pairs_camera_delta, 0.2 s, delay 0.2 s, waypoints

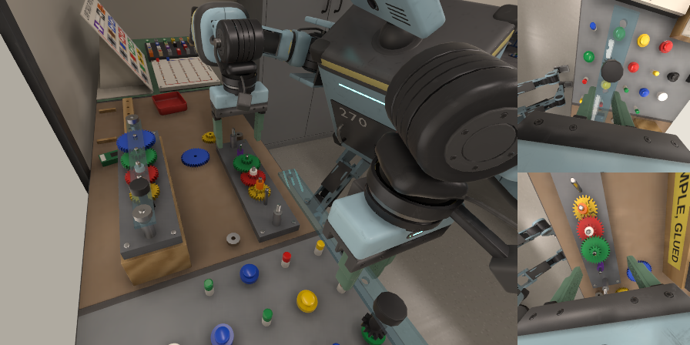R -46 -79 611, -6 75 66, -92 21 -32, 81. L 118 116 311, -5 75 66, -93 22 -31, 29. Base. Camera 458, 5 -75 -66

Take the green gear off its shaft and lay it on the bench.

R: position x=+19 y=+16 z=+3 rotation rx=-0.1 ry=+0.0 rz=-0.5 | L: position x=+0 y=-1 z=+0 rotation rx=+0.0 ry=-0.4 rz=-0.4 grip=-11 | base forward=-1 left=+0 turn_left=+0.0
